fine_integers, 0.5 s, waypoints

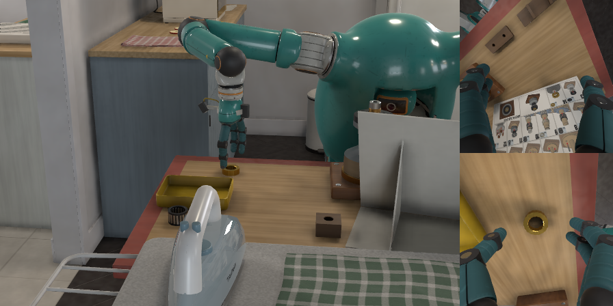R 301 -471 49, 0 0 -100, -93 36 0, 90, tips 0 -53 146, 12 55 147, -12 53 147. L 479 151 223, 0 0 -100, 75 67 0, 126, tips 0 75 145, 12 -74 147, -12 -74 147. Camera 1777 -532 610, -93 4 -35, 4 100 0
30110,-47107,4871,-17733,25897,-25,9019,0,-5341,14598,1152,5514,14662,-1151,5262,14721,47928,15126,22266,12830,28650,-11,12610,0,7514,14544,1151,-7407,14654,-1152,-7407,14654

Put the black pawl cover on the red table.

33689,-36812,20501,-17747,25907,3,11178,0,-6541,14498,1151,6377,14728,-1152,6363,14700,47930,15126,22267,12829,28650,-10,12610,0,7514,14544,1152,-7407,14654,-1151,-7407,14654
